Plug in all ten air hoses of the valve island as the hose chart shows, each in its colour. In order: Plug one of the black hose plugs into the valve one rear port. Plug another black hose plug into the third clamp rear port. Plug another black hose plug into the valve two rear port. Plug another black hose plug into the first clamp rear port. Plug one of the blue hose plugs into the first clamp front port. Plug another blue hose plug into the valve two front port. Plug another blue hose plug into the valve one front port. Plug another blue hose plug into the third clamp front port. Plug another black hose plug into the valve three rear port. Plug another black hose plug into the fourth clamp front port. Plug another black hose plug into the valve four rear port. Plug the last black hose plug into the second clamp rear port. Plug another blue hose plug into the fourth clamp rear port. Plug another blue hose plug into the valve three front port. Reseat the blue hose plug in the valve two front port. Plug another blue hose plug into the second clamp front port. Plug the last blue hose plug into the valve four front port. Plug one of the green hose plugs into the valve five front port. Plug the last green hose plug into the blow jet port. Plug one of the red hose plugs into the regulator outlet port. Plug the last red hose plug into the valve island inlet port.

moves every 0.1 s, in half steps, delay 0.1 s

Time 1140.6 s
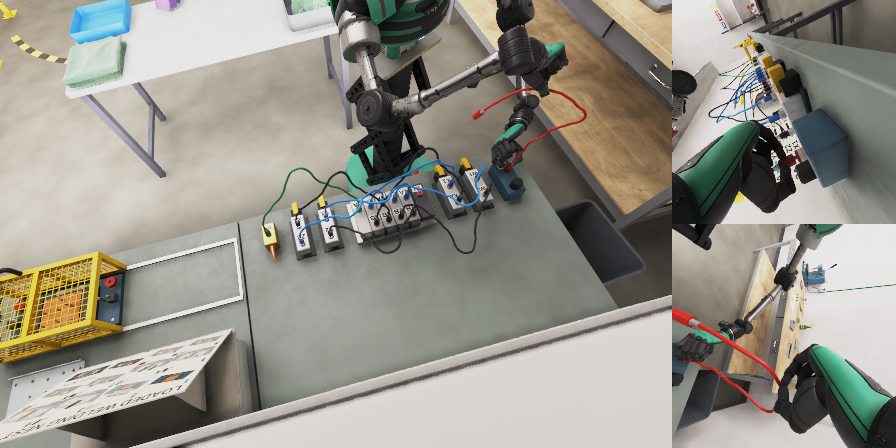C562 R606639410565573480529499596000t517538608i519553609m507546562r490543556l478542551e510653416 L619724416517528405598500518002t517466606i518443609m506457564r490459557l478459552e633676542

L498520501
L499522503m500499499r500498499
L499522503
L499518503
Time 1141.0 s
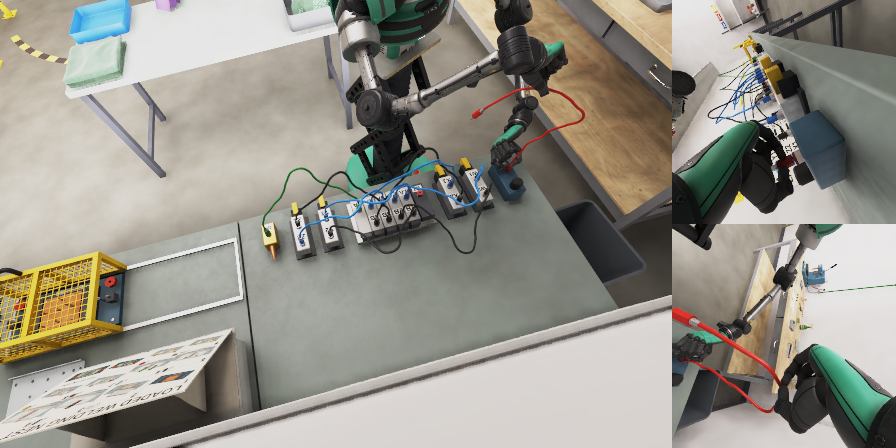C562 R606639410565573480529499596000t517538608i519553609m507546562r490543556l478542551e510653416 L619726416517527405598500518002t515466606i518443609m506455563r490458556l478458551e632677541

L499518503
L499522503
L498524501
hold
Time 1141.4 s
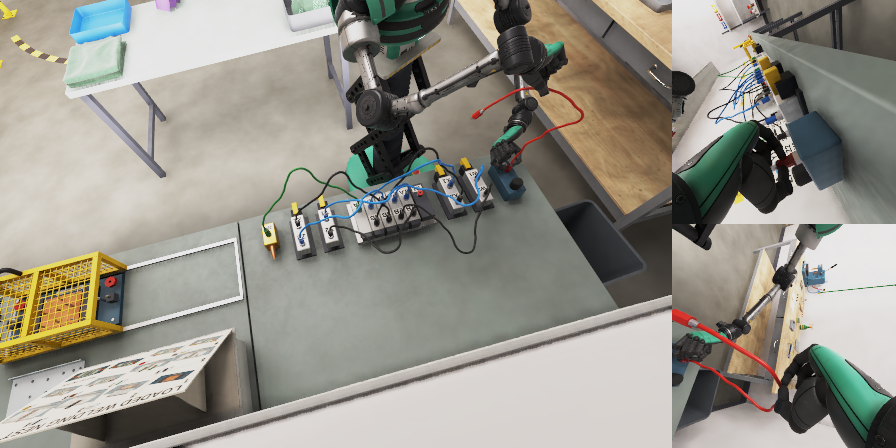C562 R606639410565573480529500596000t517538608i519553609m507546562r490543556l478542551e510653416 L619726416517527405598500518003t514466606i518442609m506455562r490457556l478458551e631677541

L498524501
hold
hold
hold
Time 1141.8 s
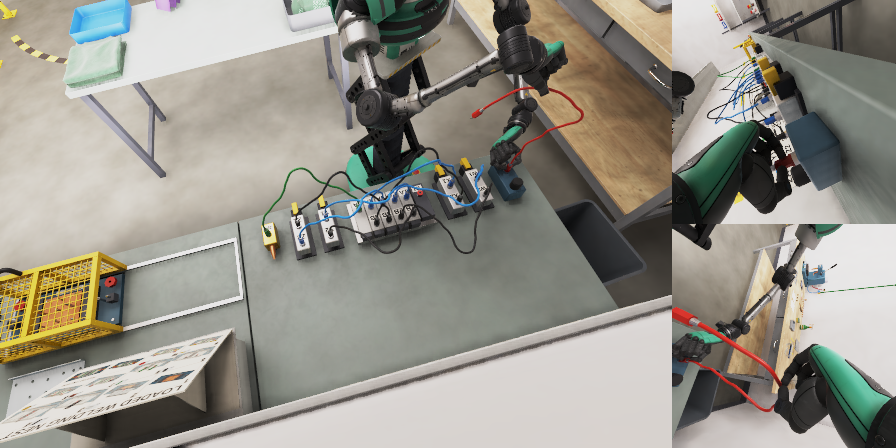C562 R606639410565573480529500596000t517538608i519553609m507546562r490543556l478542551e510653416 L619727416517527405598500518002t513466606i518442609m506455562r490457556l478458551e631677541

hold
hold
L498516501
L498510501
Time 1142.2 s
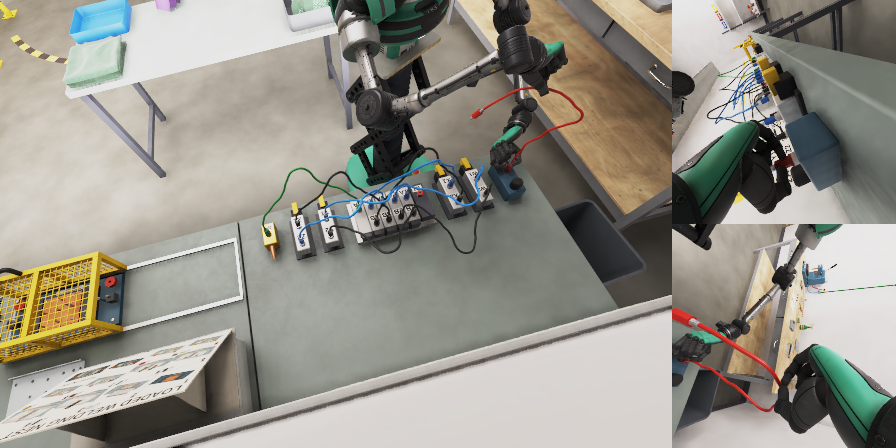C562 R606639410565573480529500596000t517538608i519553609m507546562r490543556l478542551e510653416 L619727416517527405598500518002t513466606i518442609m506455562r490457556l478458551e631677541

L498506501
L498502501
L498498501
L498494501
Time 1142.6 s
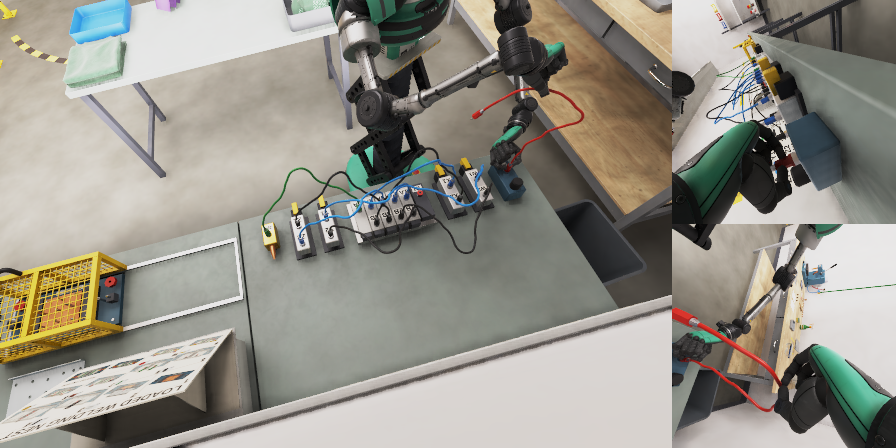C562 R606639410565574480530499596000t517538608i519553609m507546562r490543556l478542551e510653416 L619726416517528405598500518002t514466606i518442609m506455562r490457556l478458551e632677541

L498492501
L498492501
L498492501
L498492501
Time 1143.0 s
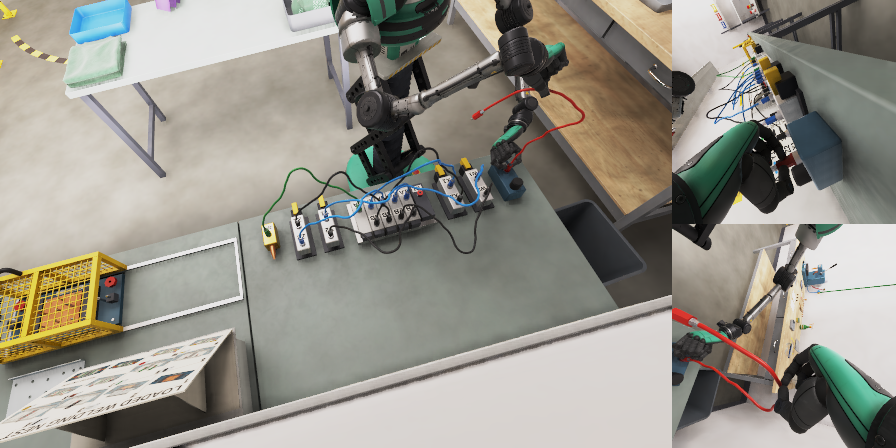C562 R607639409565574480530499596000t517538608i519553609m507546562r490543556l478542551e510653416 L619726416517528406598500518003t516466606i518443609m506455562r490457556l478458551e633676542

hold
Lt503483490
hold
hold
hold
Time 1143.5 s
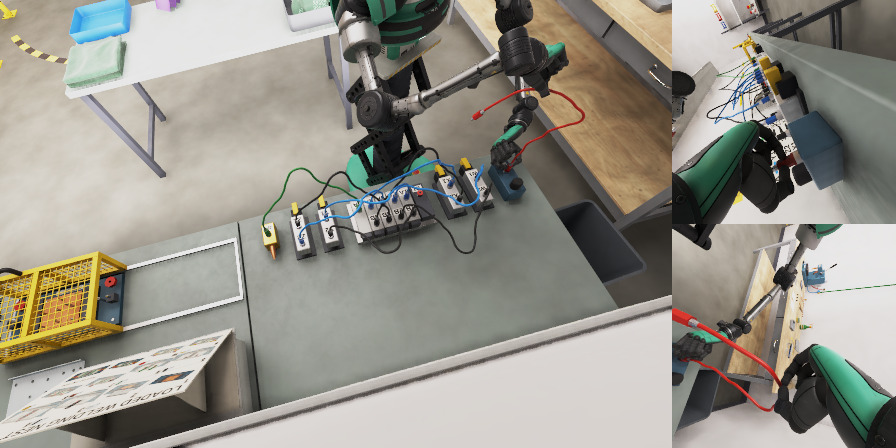C562 R607639409565574480529499596000t517538608i519553609m507546562r490543556l478542551e510653416 L619726416517528406598500518003t516466606i518443609m506455562r490457556l478458551e633676542

hold
hold
L498492501t502484490
L498490501
hold
L498488501
hold
L498488501
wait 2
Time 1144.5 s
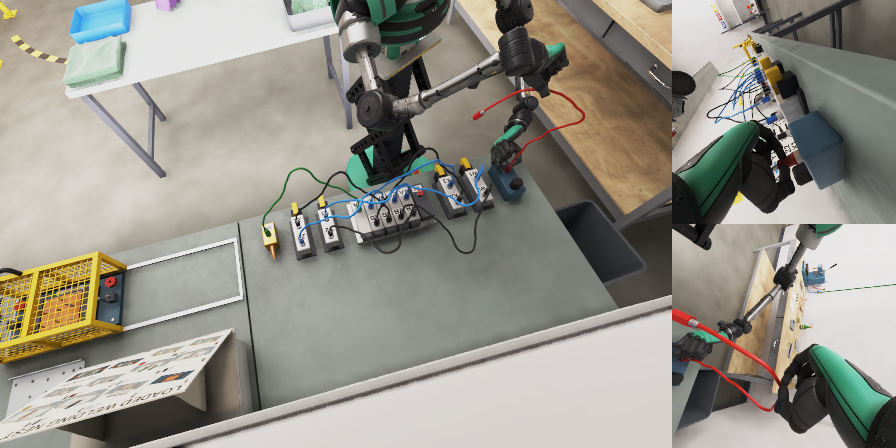C562 R607639409565574480529499596000t517538608i519553609m507546562r490543556l478542551e510653416 L619725416517528406598500518003t517466606i518443609m506455562r490457556l478458551e633676542

Lt500484490
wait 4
L498488501
hold
L498486501
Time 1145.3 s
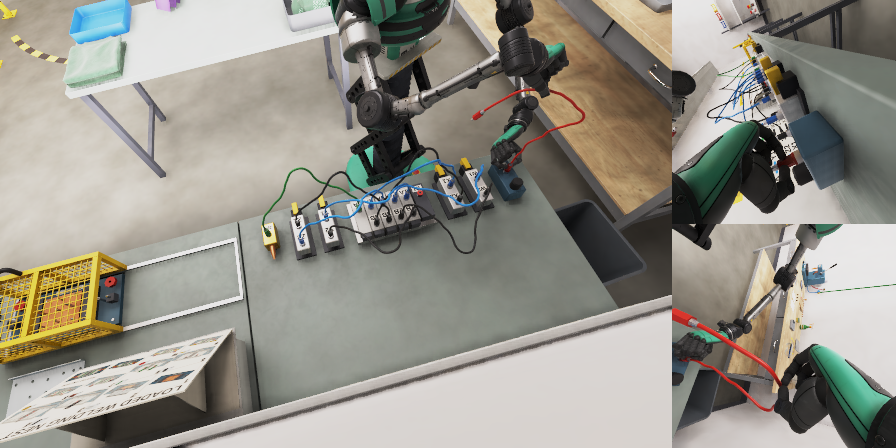C562 R607639409565574481529499596000t517538608i519553609m507546562r490543556l478542551e510653416 L619725416517528406598500518003t517466606i518443609m506455562r490457556l478458551e633676542

hold
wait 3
Lt499484489
hold
hold
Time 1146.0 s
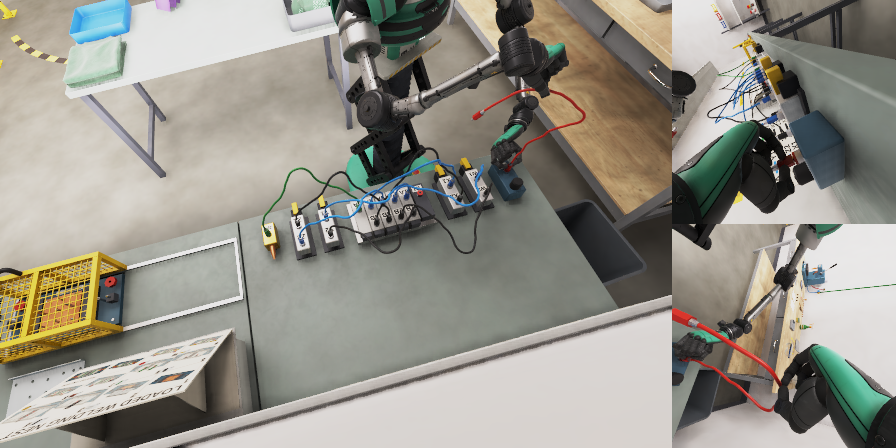C562 R607639409565574481529499596000t517538608i519553609m507546562r490543556l478542551e510653416 L619725416517528406598500518003t516466606i518443609m506455562r490457556l478458551e633676542

hold
L499490498
L499496498
L498502501
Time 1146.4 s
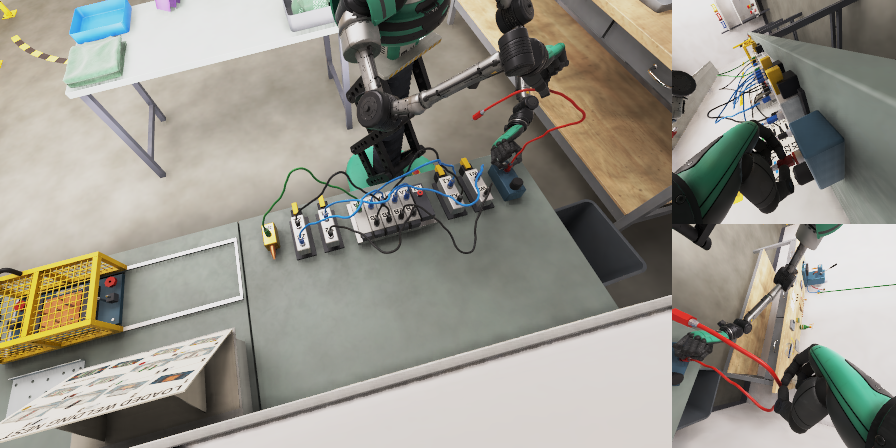C562 R607639409565574480529499596000t517538608i519553609m507546562r490543556l478542551e510653416 L619725416517528406598500518002t516466606i518443609m506455562r490457556l478458551e633676542

L498508501
L498514501
L498518501
L498520501t501485491
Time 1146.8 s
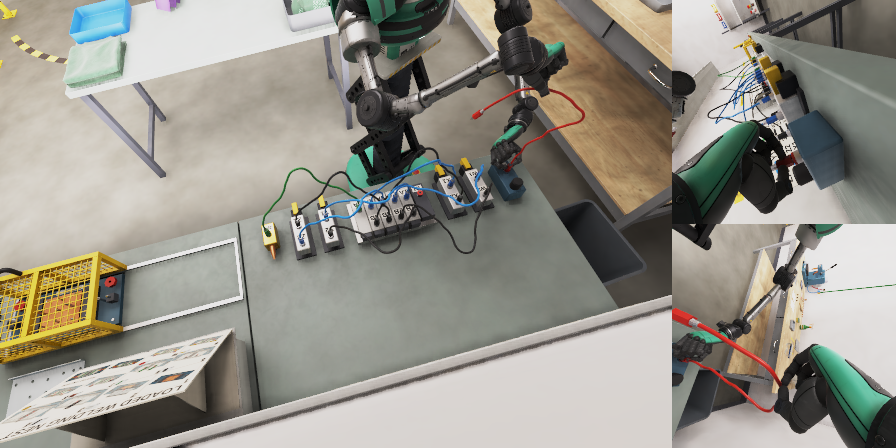C562 R606639410565573480529499596000t517538608i519553609m507546562r490543556l478542551e510653416 L619726416517527405598500518002t514465606i518442609m506455562r490457556l478458551e632677541

L499520503
hold
L501518502
L501518502
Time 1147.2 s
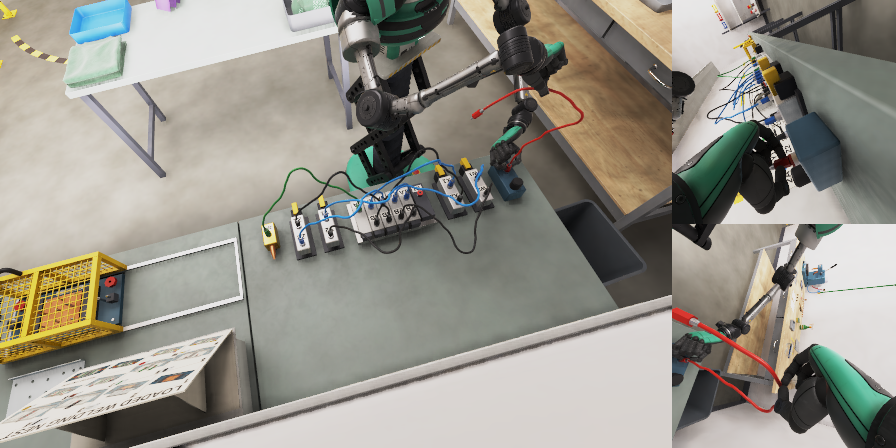C562 R606639410565573480529499596000t517538608i519553609m507546562r490543556l478542551e510653416 L618727416517527405598500518002t510465605i518442609m506455562r490457556l478458551e631677541

L501520502
hold
L501520502
L501520502502498499500
